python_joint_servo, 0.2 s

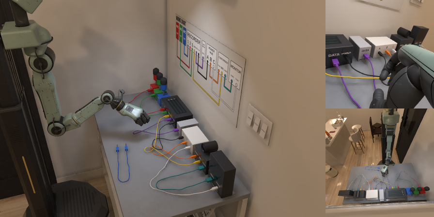R joints 7 -6 129 -17 -73 48, 564 -97 885, 42 11 -90, 60 -77 19, 11, tips 22 35 129, 23 78 131, 8 52 89, -13 48 80. Torso joints 601. Base. Camera 211 -1566 1894, 26 81 -52, 95 -32 -1
arm.servo_j([0.130, -0.103, 2.251, -0.300, -1.272, 0.836])
arm.gripper.move(0.011)
arm.move_thumb(0.022, 0.035, 0.129)
arm.move_index(0.023, 0.078, 0.131)
arm.move_middle(0.008, 0.052, 0.089)
arm.move_ring(-0.013, 0.048, 0.080)
torso.move(0.601)
base.move(0.000, 0.000, 0.000)

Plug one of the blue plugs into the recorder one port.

arm.servo_j([0.299, -0.137, 2.286, -0.067, -1.238, 0.590])
arm.move_ring(-0.013, 0.048, 0.079)
